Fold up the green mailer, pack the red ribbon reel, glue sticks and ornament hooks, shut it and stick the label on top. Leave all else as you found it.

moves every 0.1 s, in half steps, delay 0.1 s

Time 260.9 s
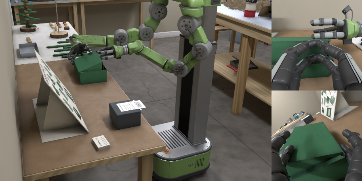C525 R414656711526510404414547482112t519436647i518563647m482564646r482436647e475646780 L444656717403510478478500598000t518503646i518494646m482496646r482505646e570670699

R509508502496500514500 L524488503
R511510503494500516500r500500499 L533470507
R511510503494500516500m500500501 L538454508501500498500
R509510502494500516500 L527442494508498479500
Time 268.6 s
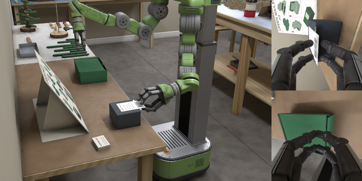C525 R415645719514590459474543586000t519495646i518504646m482504646r482495647e477614767 L507662567410528466526596509013t518514645i518486645m482487645r482514645e572667662

Lt500496500i500504500m500504500r500496500
Lt500496500i500505500m500505500r500495500
Lt500496500m500505500
Lt500496500i500504500m500505500r500495500
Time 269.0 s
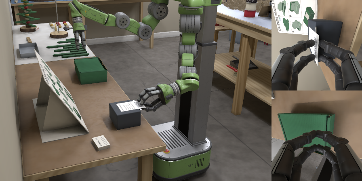C525 R415645719514590459474543586000t519495646i518504646m482504646r482495647e477614767 L507662567410528466526596509005t518510646i518489646m482490646r482510646e572667662

Lt500496500i500505500m500505500r500495500
Li500502500m500501500r500498500
Lt500497498i500505497m500506497r500495497
Li500506496m500507496r500494496
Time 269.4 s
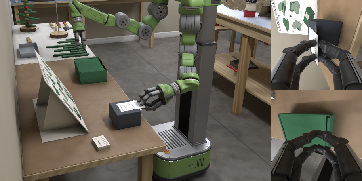C525 R415645719514590459474543586000t519495646i518504646m482504646r482495647e477614767 L507662567410528466526596509000t518507647i518492647m482493647r482507647e572667662

Lt500497498i500506497
Li500505498r500495498
hold
hold
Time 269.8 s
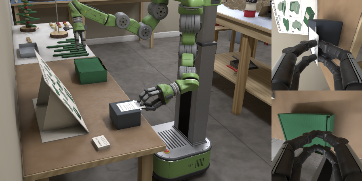C525 R415645719514590459474543586000t519495646i518504646m482504646r482495647e477614767 L507662567410528466526596509000t518507646i518493646m482493646r482507646e572667662

hold
hold
hold
L501492504
L501486504
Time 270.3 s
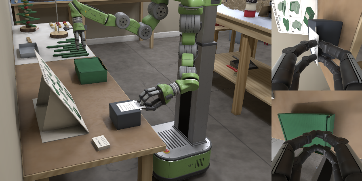C525 R415645719514590459474543586000t519495646i518504646m482504646r482495647e477614767 L507662567410528466526596509000t518507646i518493646m482493646r482507646e572667662

L501478504
L503468503
L506454505
L508446506
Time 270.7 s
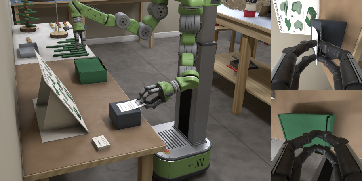C525 R415645719514590459474543586000t519495646i518504646m482504646r482495647e477614767 L507658567410528466526596510000t518507646i518493646m482494646r482507646e572665662

L508444506
L510440505
L512440505
L512446507
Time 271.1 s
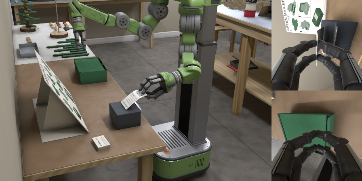C525 R415645719514590459474543586000t519495646i518504646m482504646r482495647e477614767 L509646568410528466526596509000t518507646i518493646m482494646r482507646e572662659

L508468506
Li500504499
hold
L501498502
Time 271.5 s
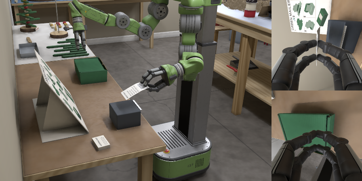C525 R415645719514590459474543586000t519495646i518504646m482504646r482495647e477614767 L510639568410528466526596509000t518507646i518493646m482494646r482507646e572660657

L495494510
L473482550
L445472591499502498500t501496498
L430470610
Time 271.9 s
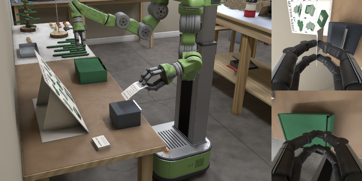C525 R415645719514590459474543586000t519495646i518504646m482504646r482495647e477614767 L507638572410528466526596510000t518507646i518494646m482494646r482507646e571660660

L424472612i500504498
L422472604502502499500t500497499
L422470598e480506537
Re498500499 L421474600500504500500m500505498e480508533
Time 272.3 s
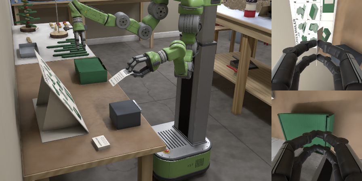C525 R415645719514590459474543586000t519495646i518504646m482504646r482495647e477614767 L491632596410529467527596509000t519507646i518494646m482494646r482507646e568663674

L421484607
L424494612
L429504615500504500500
L440510614
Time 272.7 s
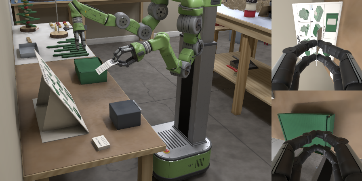C525 R415645719514590459474543586000t519495646i518504646m482504646r482495647e477614767 L474629619410529468528596509000t518507646i518494646m482494646r482507646e565665683

L448516613502502499500
L454518614502502499500
L459518614500504500500
L460516614500504500500
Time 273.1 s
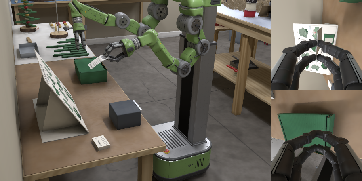C525 R415645719514590459474543586000t519495646i518504646m482504646r482495647e477614767 L462632645410530469529595510000t518507646i518494646m482494646r482507646e567667691

L459514614
L450516613
L441518611501504498500
L439516605
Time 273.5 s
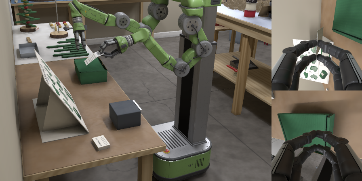C525 R415645719514590459474543586000t519495646i518504646m482504646r482495647e477614767 L452636670410530470529595509000t518507646i518494646m482494646r482507646e566668695

L442514600
L444516600
R505500496 L452518593500504500500
R515506473 L486536560503504495500
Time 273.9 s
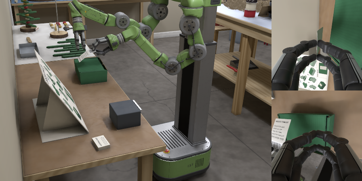C525 R415645719514590459474543586000t519495646i518504646m482504646r482495647e477614767 L438639693410531471530595509000t518507646i518494646m482494646r482507646e555666700

R527514444 L520552525504502491500
R532520430501500502500 L531554506505500488500
R531524428 L525548501504500486500
R526538438 L516540504503502489500
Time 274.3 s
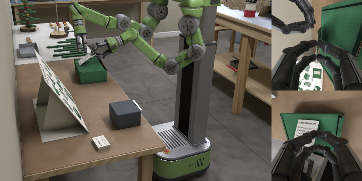C525 R419648709514590459474543586000t519495646i518504646m482504646r482495647e479617763 L439649702411537472536593511000t518507646i518494646m482494646r482507646e557668702

R519548451 L510532505502500493500
R511544472 L505518503501500498500
R504534493 L504506501
R502528501
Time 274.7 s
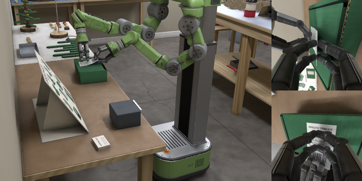C525 R423658698514590459474543586000t519495646i518504646m482504646r482495647e481623758 L441657702414543473541590512000t518507646i518494646m482494646r482507646e559669701

R503526503m500459467
R502520501
R502520501i500460467
Ri500460468 Lt500495497i501503498m501504498r501494497
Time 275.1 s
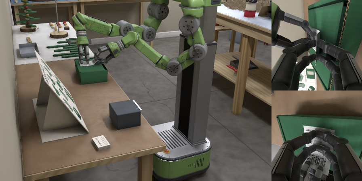C525 R423660698513590458474544586000t519494646i518503646m482503645r482494647e481626758 L441657702414543473541590512000t518508646i518494646m482494646r482507647e559669701

hold
hold
hold
hold
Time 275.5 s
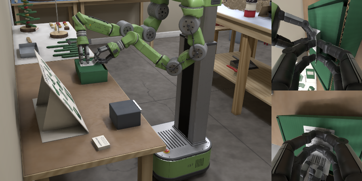C525 R423660698512590458474544586000t519494646i518503645m482503645r482494647e481626758 L441657702414543473541590512000t518507646i518493646m482494646r482507646e559669701

L502490501t500498499i500502499m500502499r500497498
L502488501t500501500i500501500m500499500r500501500
L502486501t500501500i500499500
L502488501t500501500i500498500m500498500r500501500
